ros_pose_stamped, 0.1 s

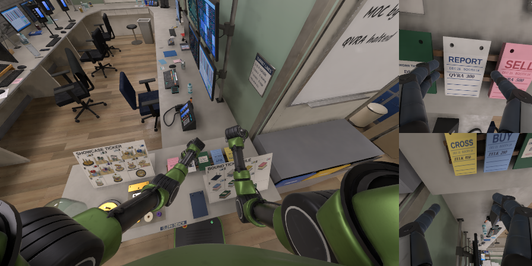R 594 -301 218, 40 -1 -92, -8 100 -5, 97, tips 0 -57 145, 12 57 147, -12 57 147. L 510 36 55, -4 0 -100, -12 99 0, 96, tips 0 57 145, 12 -56 147, -12 -56 147. Base. Camera 108 -9 989, 58 -5 -81, -9 -100 0
right_pose: {position: {x: 0.5937, y: -0.3006, z: 0.2177}, orientation: {x: -0.045, y: 0.978, z: -0.015, w: 0.203}}
right_gripper: {position: 0.0968}
right_thumb: {thumb_x: 0.0000, thumb_y: -0.0571, thumb_z: 0.1454}
right_index: {index_x: 0.0115, index_y: 0.0568, index_z: 0.1466}
right_middle: {middle_x: -0.0115, middle_y: 0.0568, middle_z: 0.1466}
left_pose: {position: {x: 0.5105, y: 0.0359, z: 0.0549}, orientation: {x: 0.061, y: -0.998, z: 0.000, w: 0.020}}
left_gripper: {position: 0.0962}
left_thumb: {thumb_x: 0.0000, thumb_y: 0.0571, thumb_z: 0.1455}
left_index: {index_x: 0.0115, index_y: -0.0562, index_z: 0.1466}
left_middle: {middle_x: -0.0115, middle_y: -0.0562, middle_z: 0.1466}
base: {forward: 0.0000, left: 0.0000, turn_left: 0.000}

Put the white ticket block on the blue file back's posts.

right_pose: {position: {x: 0.5858, y: -0.3049, z: 0.1538}, orientation: {x: -0.047, y: 0.997, z: -0.012, w: 0.054}}
right_gripper: {position: 0.0971}
right_thumb: {thumb_x: 0.0000, thumb_y: -0.0573, thumb_z: 0.1454}
right_index: {index_x: 0.0115, index_y: 0.0570, index_z: 0.1464}
right_middle: {middle_x: -0.0115, middle_y: 0.0570, middle_z: 0.1464}
left_pose: {position: {x: 0.5149, y: 0.0357, z: 0.0328}, orientation: {x: 0.061, y: -0.998, z: 0.002, w: 0.024}}
left_gripper: {position: 0.0963}
left_thumb: {thumb_x: 0.0000, thumb_y: 0.0569, thumb_z: 0.1455}
left_index: {index_x: 0.0115, index_y: -0.0566, index_z: 0.1464}
left_middle: {middle_x: -0.0115, middle_y: -0.0566, middle_z: 0.1464}
base: {forward: -0.0001, left: 0.0001, turn_left: 0.000}
